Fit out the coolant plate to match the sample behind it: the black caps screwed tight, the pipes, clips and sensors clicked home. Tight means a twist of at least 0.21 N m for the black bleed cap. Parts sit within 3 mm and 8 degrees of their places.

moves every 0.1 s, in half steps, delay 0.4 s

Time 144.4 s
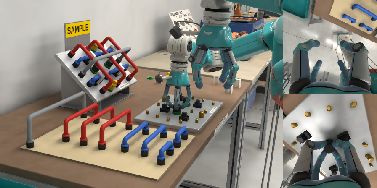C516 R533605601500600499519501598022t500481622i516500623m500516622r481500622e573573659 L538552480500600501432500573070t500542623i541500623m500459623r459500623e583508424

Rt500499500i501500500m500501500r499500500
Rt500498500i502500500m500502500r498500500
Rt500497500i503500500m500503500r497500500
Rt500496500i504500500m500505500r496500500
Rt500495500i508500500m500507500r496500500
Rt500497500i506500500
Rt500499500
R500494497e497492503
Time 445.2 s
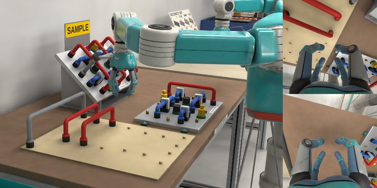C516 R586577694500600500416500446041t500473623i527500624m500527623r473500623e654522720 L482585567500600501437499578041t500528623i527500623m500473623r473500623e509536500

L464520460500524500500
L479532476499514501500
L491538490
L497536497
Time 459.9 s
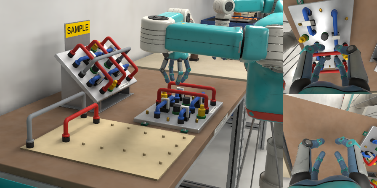C516 R586577694500600500416500446041t500473623i527500624m500527623r473500623e654522720 L527583606501600500402501482038t500526623i526500623m500474623r474500624e509534536

L429496450501540501500
L428498449500540500500
L425498449499538501500
L422498448499538501500
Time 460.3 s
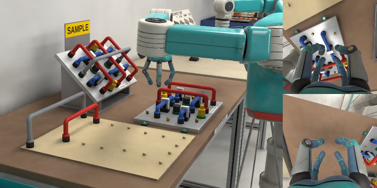C516 R586577694500600500416500446041t500473623i527500624m500527623r473500623e654522720 L514583597501600500400501506038t500526623i526500623m500474623r474500624e507534527

L422498448500538500500
L425498449501538501500
L428496449501540501500
L428494449500540500500
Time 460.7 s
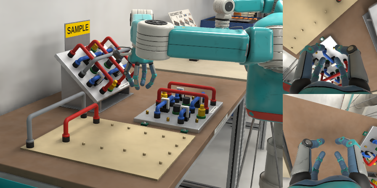C516 R586577694500600500416500446041t500473623i527500624m500527623r473500623e654522720 L495583585501600500407501537038t500526623i526500623m500474623r474500624e507535514

L431494452500538500500
L434496452501538501500
L436496452500538503500
L438496454499540501500
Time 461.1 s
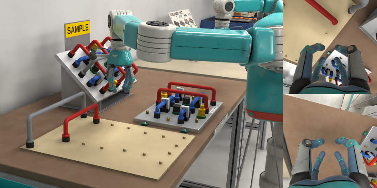C516 R586577694500600500416500446041t500473623i527500624m500527623r473500623e654522720 L479583575501600500422501562038t500526623i526500623m500474623r474500624e508535508

L442498458500540500500
L447504461500538500500
L461518471501532501500
L473530481500524503500
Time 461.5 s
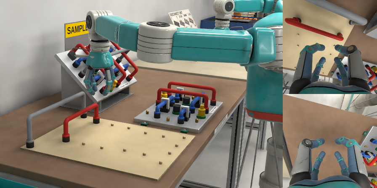C516 R586577694500600500416500446041t500473623i527500624m500527623r473500623e654522720 L464583565501600500442500582038t500526623i526500623m500474623r474500624e508535507

L486538491499514501500
L496538496
L501534499
L503526500
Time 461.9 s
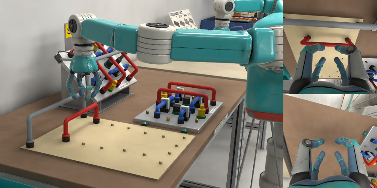C516 R586577694500600500416500446041t500473623i527500624m500527623r473500623e654522720 L456587559501600500461500592038t500526623i526500623m500474623r474500624e508536508

L503516500
L500506500
L500500500
hold
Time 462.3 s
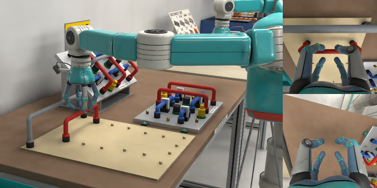C516 R586577694500600500416500446041t500473623i527500624m500527623r473500623e654522720 L455596558500600500465501594038t500526623i526500623m500474623r474500624e508540509

L503498500
hold
hold
hold
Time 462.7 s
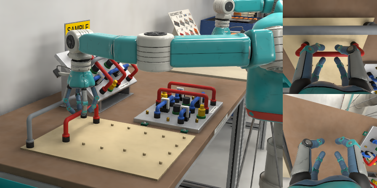C516 R586577694500600500416500446041t500473623i527500624m500527623r473500623e654522720 L454597558500600500465500594038t500526623i526500623m500474623r474500624e508541509

L501498499
L503498497t500495500i495500500m500504500r505500500
L503498497t500487500i488500500m500512500r513500500
Li488500500m500512500
Lt500495498i493500498m500507498r507500497
Lt500488493i482500490m500518490r519500489
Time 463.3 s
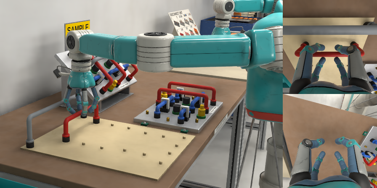C516 R586577694500600500416500446041t500473623i527500624m500527623r473500623e654522720 L454597558500600500465500594038t500526623i526500623m500474623r474500624e508541509

Lt500480486i472500480m500529480r529500479
Lt500477485i469500478m500531478r532500477
Lt500476483i468500475m500533475r534500474
Lt500476483i467500474m500533474r534500473
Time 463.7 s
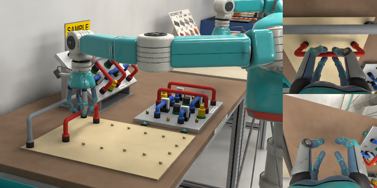C516 R586577694500600500416500446041t500473623i527500624m500527623r473500623e654522720 L455598558500600500465500594021t500517624i517500624m500482624r482500624e508541509

hold
hold
L501494499
L501490499
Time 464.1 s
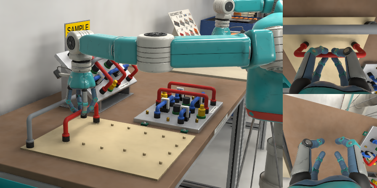C516 R586577694500600500416500446041t500473623i527500624m500527623r473500623e654522720 L455598558500600500465500594016t500514621i514500621m500485622r485500622e508541509

L501484499
L503478500
L501470499
L500466500
L500462500
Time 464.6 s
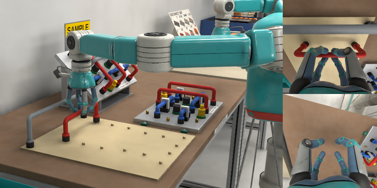C516 R586577694500600500416500446041t500473623i527500624m500527623r473500623e654522720 L455597558500600500465501594016t500514621i514500621m500485622r485500622e508541509

L501458501
L503452500
L506448500
L515450505500496500500
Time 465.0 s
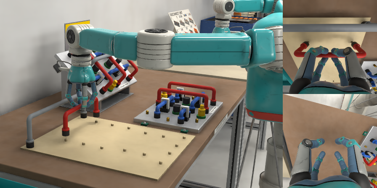C516 R586577694500600500416500446041t500473623i527500624m500527623r473500623e654522720 L455592558500600500465500594016t500514621i514500621m500485622r485500622e508538509

L526456512500490500500
L543470518500480500500
L554486522500470500500
L560494522500466500500
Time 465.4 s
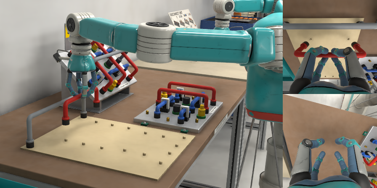C516 R586577694500600500416500446041t500473623i527500624m500527623r473500623e654522720 L455582558500600500465500593016t500514621i514500621m500485622r485500622e508533508

L562494525501464499500
L564494527501464499500
L562494528500466500500
L562494528500466500500
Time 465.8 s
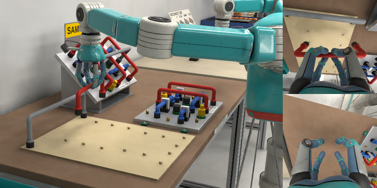C516 R586577694500600500416500446041t500473623i527500624m500527623r473500623e654522720 L463578562500600500452500588015t500514621i514500621m500485622r485500622e508532506

L563494529500464500500
L568496528500464500500
L569498527500466500500t500477484i468501475m499533473r534501474
L569498527500466500500
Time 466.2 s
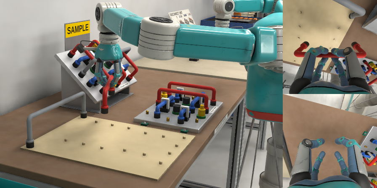C516 R586577694500600500416500446041t500473623i527500624m500527623r473500623e654522720 L478577568500600500429500570015t500514621i514500621m500485622r485500622e509531503

L568496528500464500500
L565494528501464499500e497490518
L565494525501466499500
L565496525500466500500
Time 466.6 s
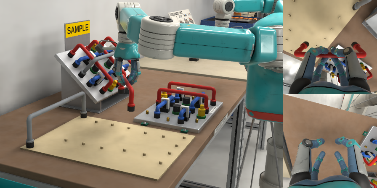C516 R586577694500600500416500446041t500473623i527500624m500527623r473500623e654522720 L490577573500600500415500552015t500514621i514500621m500485621r485500622e509531503

L564498527499464499500
L561496526500464500500i468501475m499533474r534501474
L558498523500466500500i468501475m499533474r534501474
L555498523500466500500i468501475m499533474r534501474
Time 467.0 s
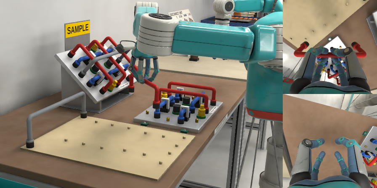C516 R586577694500600500416500446041t500473623i527500624m500527623r473500623e654522720 L506577580500600500403499526015t500514621i514500621m500485621r485500622e508530508

L552502523501466499500i468501475m499533474r534501474
L543512518501466499500i468501475m499533474r534501474
L533522513500464500500i468502475m499533474r534502474
L521528508500466500500i468502475m499533474r534502474
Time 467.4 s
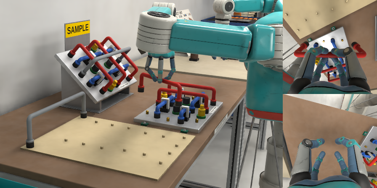C516 R586577694500600500416500446041t500473623i527500624m500527623r473500623e654522720 L519577585499600500400499500015t500514621i514500621m500485621r485500622e507529515

L511532504500472500500i468502475m499533474r534502474
L506532500500484500500i468502475m499533474r534502474
L503528500500494500500i468502475m499533474r534502474
L501522499i468502475m499533474r534502474
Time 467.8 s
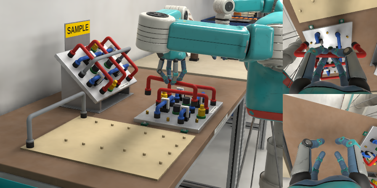C516 R586577694500600500416500446041t500473623i527500624m500527623r473500623e654522720 L526580588500600500403500478015t500514621i514500621m500485621r485500622e507530519

L501518499i468502475m499533474r534502474
L500512500i468502475m499533474r534502474
L500504500i468502475m499533474r534502474
L500500500i468502475m499533474r534502474
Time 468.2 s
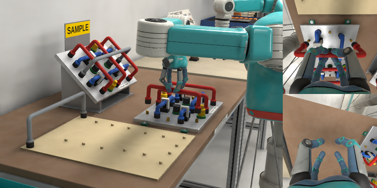C516 R586577694500600500416500446041t500473623i527500624m500527623r473500623e654522720 L528589589500600500406500465015t500514621i514500621m500485621r485500622e507535520

Li468502475m499533474r534502474
Li468502475m499533474r534502474
Li468502475m499533474r534502474
Li468502475m499533474r534502474
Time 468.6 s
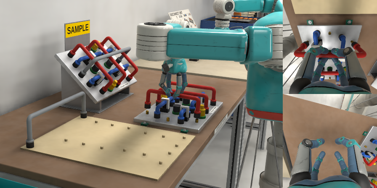C516 R586577694500600500416500446041t500473623i527500624m500527623r473500623e654522720 L528591589500600500406500465015t500514621i514500621m500485621r485500622e507536520

Li468502475m499533474r534502474
L501496499t500477485i468502475m499533474r534502474
L499498496500500497500i468502475m499533474r534502474
L498498494499498496500i468502475m499533474r534502474
L499500496i468502475m499533473r534502473
L501500499499500499500i468502475m499533473r534502473
L503502497i468502475m499533473r534502473
L503502497i468502475m499533474r534502474
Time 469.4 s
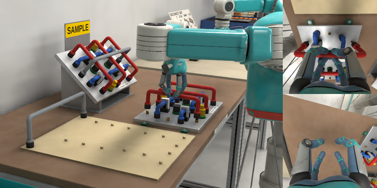C516 R586577694500600500416500446041t500473623i527500624m500527623r473500623e654522720 L527592589501600500406501465015t500514621i514500621m500485621r485500622e507537519

L501502499i468502475m499533474r534502474
L500502500i468502475m499533473r534502473
L500502500i468502475m498533473r534502473
L501502499i468502475m498533473r534502473
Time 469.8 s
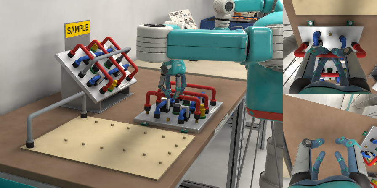C516 R586577694500600500416500446041t500473623i527500624m500527623r473500623e654522720 L527592588502600499407502464015t500514621i514500621m500485621r485500622e507537519

Li468502475m498533473r534502473
L501498499i468502475m498533473r534502473
Li468502475m498533473r534502473
Li468503475m498533473r534502473
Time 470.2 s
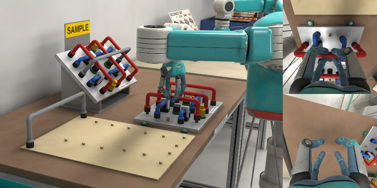C516 R586577694500600500416500446041t500473623i527500624m500527623r473500623e654522720 L527594588502600499407502464015t500514621i514500621m500485621r485500622e507538519

Li468503475m498533473r534502473
L501498499i468503475m498533473r534503473
L501500499i468503475m498533473r534503473
L501502499i468503475m498533473r534503473
L501502499i468503475m498533473r534503473
Li468503475m498533473r534503473
L501500499i468503475m498533473r534503473
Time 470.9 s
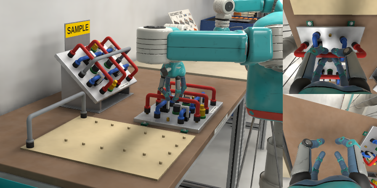C516 R586577694500600500416500446041t500473623i527500624m500527623r473500623e654522720 L527594588502600499407502464015t500514621i514500621m500485621r485500622e507538519

L501500499i468503475m498533473r534503473
L503500500i468503475m498533473r534503473
L500502500i468503475m498533474r534503473
L500504500i468503475m498533474r534503473
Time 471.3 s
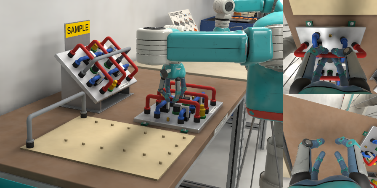C516 R586577694500600500416500446041t500473623i527500624m500527623r473500623e654522720 L527595588502600499407502464015t500514621i514500621m500485621r485500622e507539519

L501504499i468503475m498533474r534503473
L501506499i468503476m498533474r534503474
L500508497i468503476m498533474r534503474
L499508499i468503476m498533474r534503474
